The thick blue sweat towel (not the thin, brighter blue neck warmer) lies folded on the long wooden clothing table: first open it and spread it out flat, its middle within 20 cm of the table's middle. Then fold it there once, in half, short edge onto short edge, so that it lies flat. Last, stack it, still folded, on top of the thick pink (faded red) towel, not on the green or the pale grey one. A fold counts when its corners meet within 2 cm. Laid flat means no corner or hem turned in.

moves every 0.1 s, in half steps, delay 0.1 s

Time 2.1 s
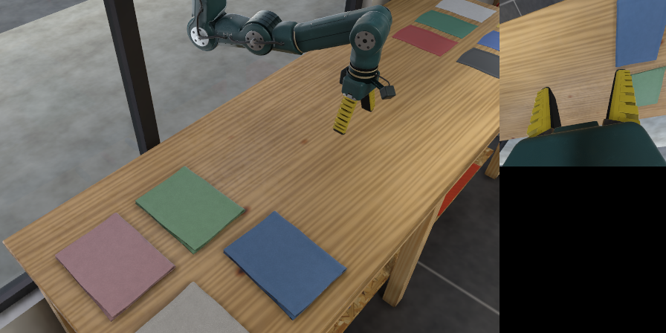C544 R562678472500600500433500426092e506643516

hold
R500506500
R500518500e500518500
R500530500e500532500
R500532500e500534500
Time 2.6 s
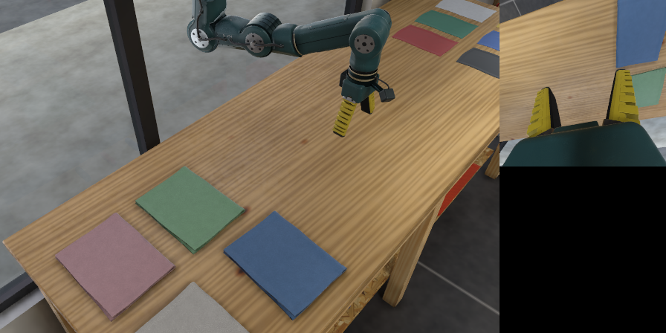C544 R562680472501600500433500426092e506645516

R500520500e500522500
hold
hold
hold
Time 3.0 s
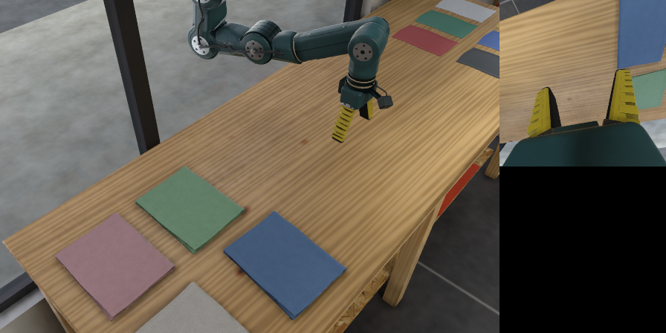C544 R562684472500600500433500426092e506650516

hold
hold
R476522472500502500496
R453544444500502500492
R441552435
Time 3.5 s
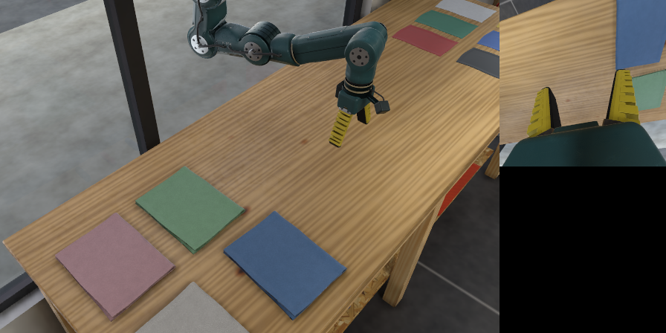C544 R558688468500600500432500426092e505651516

R444548438500502500487
R445550435
R445550435498502501493
R443550436498504501500
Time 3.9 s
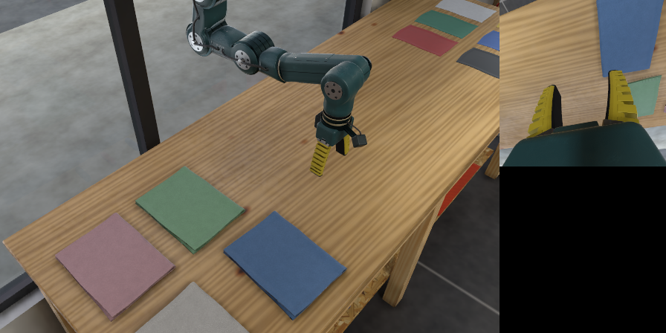C544 R546699454500600501432501427077e500655512

R443550436498504501495
R445550435
R445548435497502499495
R445548435
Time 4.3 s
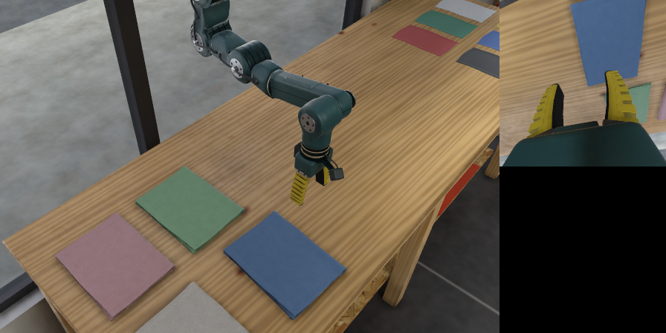C544 R534710440500600501430500429070e498658506

R445550435498502501495
R445550435498502501500
R443548436497502499495
R445548435497502499500
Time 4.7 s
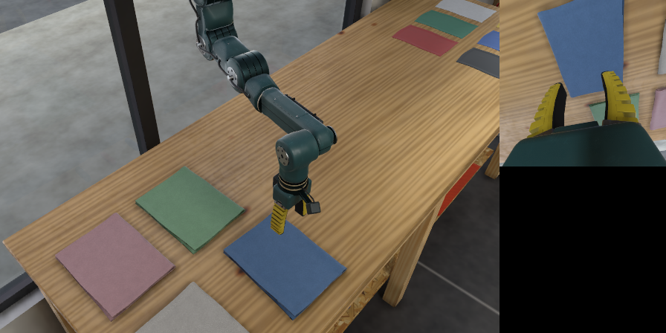C544 R521721426500600501429500430061e497660497

R445550435498502501495
R445548435498504501500
R448544440
R470526462
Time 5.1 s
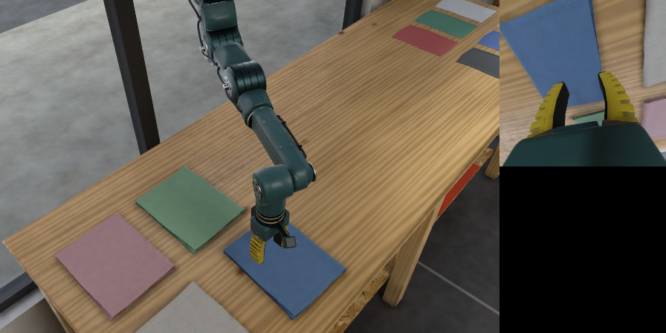C544 R509732412500600501427501431055e495659485

R492508486
Re499512505
hold
hold
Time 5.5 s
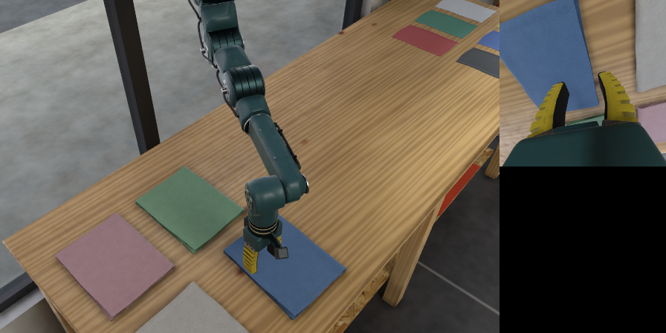C544 R506735409500600500427500431055e495659480

hold
hold
R502538496500502500500
R503572493
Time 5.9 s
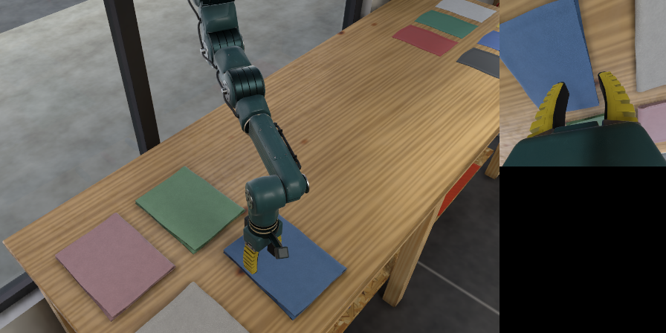C544 R506735408500600500427500432055e495660481

R502576496500502500500
R503562493499502498500
R502548496
R501532497
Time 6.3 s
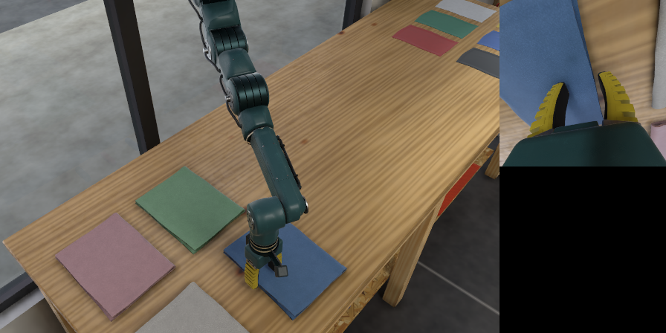C544 R507751407500600501426501433055e497661475

R500518500
hold
hold
R498502504
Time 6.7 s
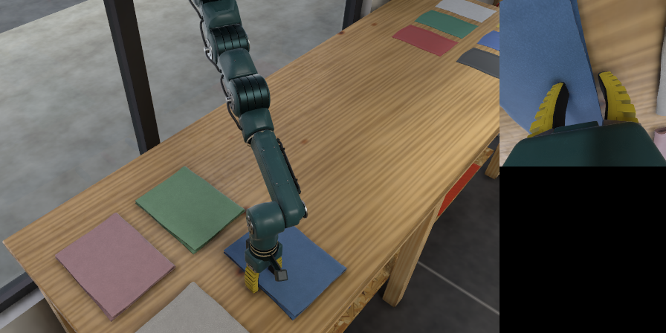C544 R507753407501600500426501432055e497660472

R498496504499500503485
R502496508
R510498508498500501473
R511500510
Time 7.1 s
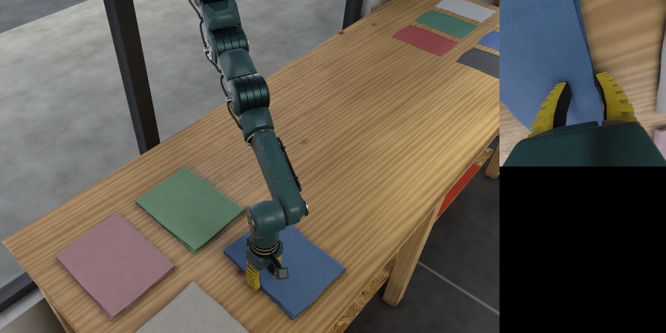C544 R508752408500600500426500432038e497661474

R511502510500500500490
R512504512500500500490
R513502511500500500490
R512502512500500500490
